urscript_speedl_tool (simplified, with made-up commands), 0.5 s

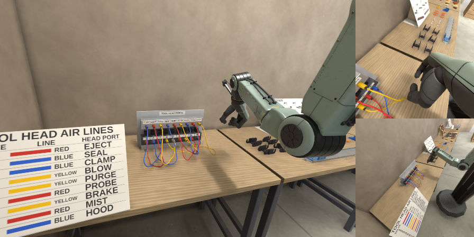R 274 289 785, -41 88 23, 88 32 34, 10, tips 22 36 128, 23 77 131, 8 53 89, -13 49 80. Base. Camera 491, 2 32 95, 100 -6 0

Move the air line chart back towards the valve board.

speedl(in_tool([-0.002, -0.260, 0.037, 0.03, -0.21, -0.45]), a=5)
rq_move(234)
set_thumb([0.000, 0.000, 0.000])
set_index([0.000, 0.000, 0.000])
set_middle([0.000, 0.000, 0.000])
set_ring([0.000, 0.000, 0.000])
set_base([0.000, 0.000, 0.000])
